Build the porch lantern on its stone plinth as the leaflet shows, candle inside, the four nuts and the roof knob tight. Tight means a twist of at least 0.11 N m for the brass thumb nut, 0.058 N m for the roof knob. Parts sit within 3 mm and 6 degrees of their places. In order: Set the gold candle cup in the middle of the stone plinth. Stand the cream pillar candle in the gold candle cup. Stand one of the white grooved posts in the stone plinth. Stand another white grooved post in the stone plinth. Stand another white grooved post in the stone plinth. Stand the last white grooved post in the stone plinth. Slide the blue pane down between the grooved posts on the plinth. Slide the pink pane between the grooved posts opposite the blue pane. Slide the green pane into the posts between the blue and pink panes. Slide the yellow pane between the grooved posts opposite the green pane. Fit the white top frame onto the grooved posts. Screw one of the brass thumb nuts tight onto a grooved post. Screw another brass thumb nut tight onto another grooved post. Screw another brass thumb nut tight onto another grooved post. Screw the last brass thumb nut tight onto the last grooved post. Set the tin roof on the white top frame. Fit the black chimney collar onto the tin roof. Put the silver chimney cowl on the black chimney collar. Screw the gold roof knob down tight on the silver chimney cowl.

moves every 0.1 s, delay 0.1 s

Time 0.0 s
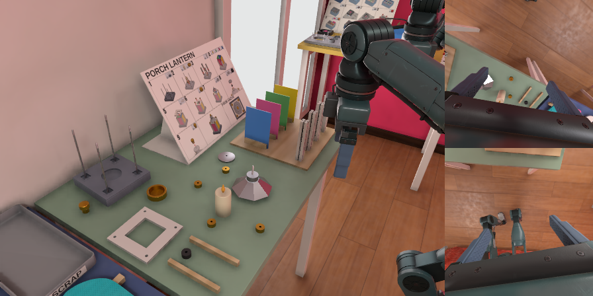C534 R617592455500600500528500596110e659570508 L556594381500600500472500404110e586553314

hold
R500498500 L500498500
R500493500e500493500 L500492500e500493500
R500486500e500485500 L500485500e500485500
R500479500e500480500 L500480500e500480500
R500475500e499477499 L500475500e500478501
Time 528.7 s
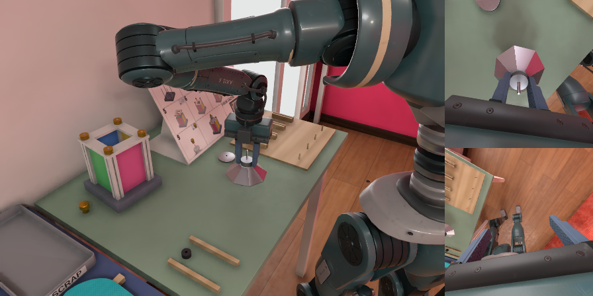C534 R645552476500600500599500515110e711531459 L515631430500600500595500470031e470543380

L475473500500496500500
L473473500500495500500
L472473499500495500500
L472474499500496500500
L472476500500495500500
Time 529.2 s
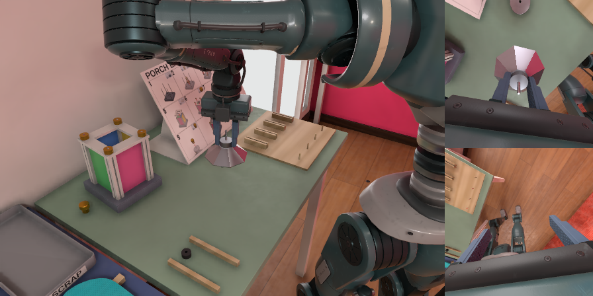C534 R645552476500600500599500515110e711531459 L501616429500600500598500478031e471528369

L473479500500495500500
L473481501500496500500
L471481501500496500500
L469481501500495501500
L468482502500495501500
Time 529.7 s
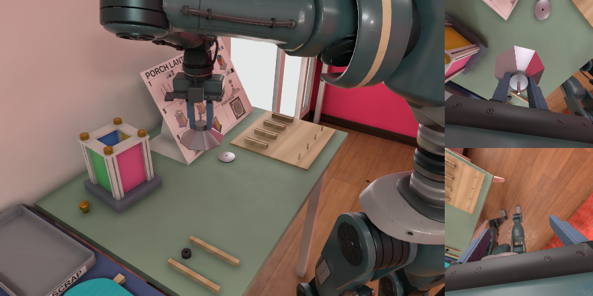C534 R646552476500600500599500515110e711531459 L486604430501600500599499486031e474520361

L467482503500495500500
L467484502500495500500e500503497
L467486501500495500500
L469489501500496500500
L471491501500496501500
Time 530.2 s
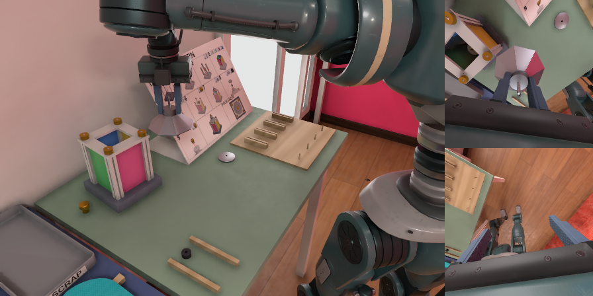C534 R645552476500600500599500515110e711530459 L467595431501600500600499496031e475519359

L474494501500497501500
L476497500500497500500
L478499500500497500500
L479500501500498501500
L480500501500498501500
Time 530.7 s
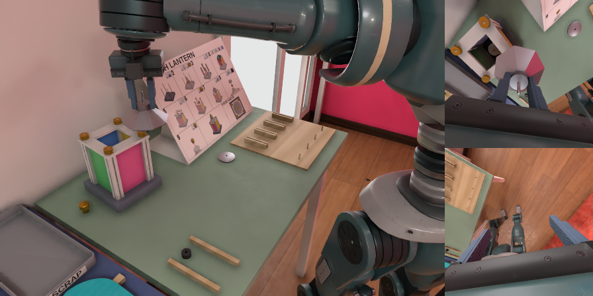C534 R645552476500600500599500515110e711530459 L453592431501600500600499503031e474521361

L481500501500498500500
L482501501500498500500
L483502501500498500500
L483503501
L484503501500498500500
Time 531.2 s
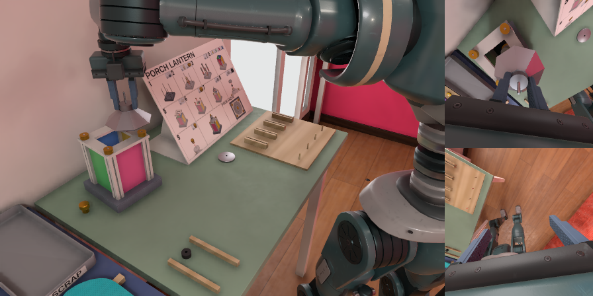C534 R645552476500600500599500515110e711530459 L442593432501600500600499506031e473524364

L486504501
L487504501500499501500
L487505501
L488506501
L492506501
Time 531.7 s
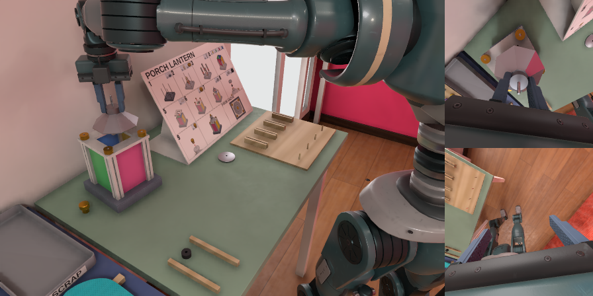C534 R645552476500600500599500515110e711530459 L434596432500600500600500509031e471527368

L495504501500499500500
hold
hold
L500500500
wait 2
L500500500
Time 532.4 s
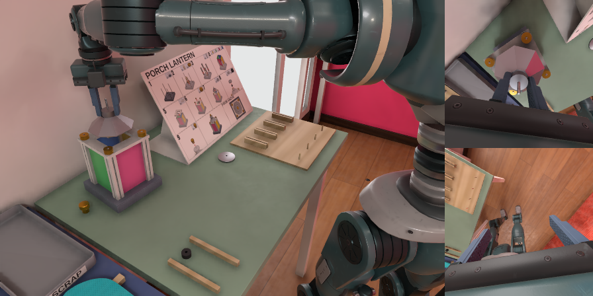C534 R645552476500600500599500515110e711530459 L432598433500600500600500509031e471529370

L500501500
L500503500
L500503500
L500503499
L500503499
L500504499
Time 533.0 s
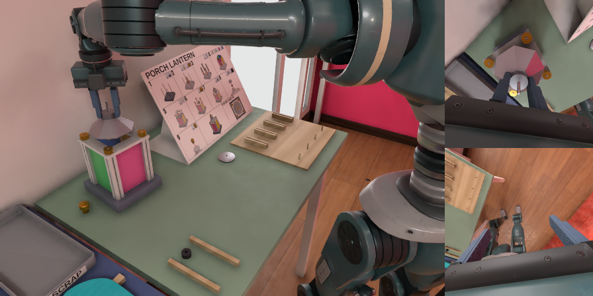C534 R645552476500600500599500515110e711530459 L432599432500600500600500509031e471529370

L500504499
L500504500
L500504500
L501504500
L501503499
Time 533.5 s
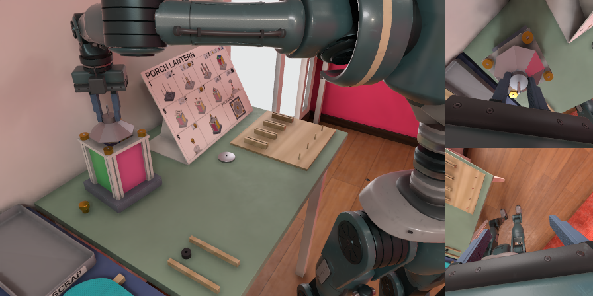C534 R645552476500600500599500515110e711530459 L432602432500600500600500509031e471529370

L500502500
L500502500
hold
hold
hold
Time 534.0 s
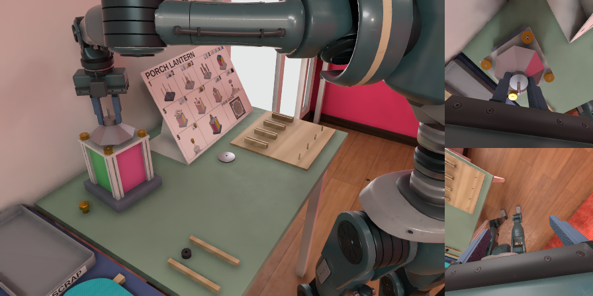C534 R645552476500600500599500515110e711530459 L432603432500600500600500509031e471529371

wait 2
L499500500
hold
L500501500
hold
L501501500
hold
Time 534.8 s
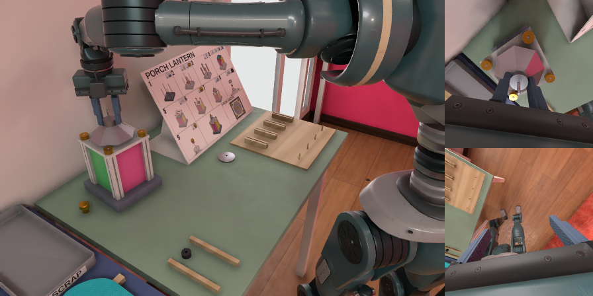C534 R645552476500600500599500515110e711530459 L432604432500600500600500509031e471529371

L500501499
L500501499
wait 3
L500500499
L500501499
L500501500499501500500
hold
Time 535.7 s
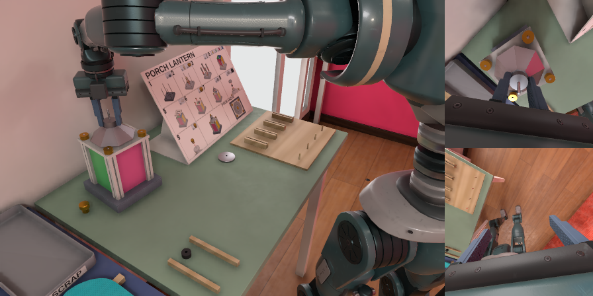C534 R646552476500600500599500515110e711530459 L432604432500600501600500510031e471529371

L500501499
L500501499
hold
hold
L500501499
hold
